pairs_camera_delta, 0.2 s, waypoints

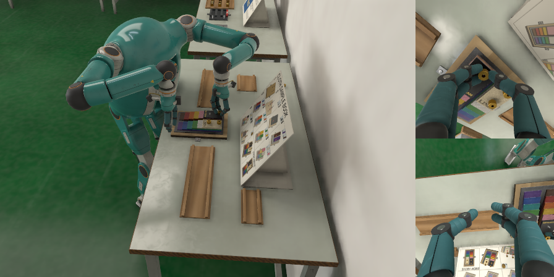R -143 -51 1335, 0 77 64, 11 -64 76, 23, tips 0 -21 145, 12 19 146, -12 20 147. L 56 -120 1558, -1 77 64, 59 52 -61, 9, tips 0 14 144, 12 -12 146, -12 -12 146. Base. Camera 1813, 1 -77 -64

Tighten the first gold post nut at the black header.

R: position x=+0 y=+0 z=+0 grip=+1 thumb thumb_x=+0 thumb_y=+0 thumb_z=+0 index index_x=+0 index_y=+1 index_z=+0 middle middle_x=+0 middle_y=+0 middle_z=+0 | L: position x=-1 y=+1 z=-1 rotation rx=-0.7 ry=+19.2 rz=+16.0 grip=-9 thumb thumb_x=+0 thumb_y=-7 thumb_z=-3 index index_x=+0 index_y=+7 index_z=-3 middle middle_x=+0 middle_y=+6 middle_z=-3 | base forward=+0 left=+0 turn_left=+0.0
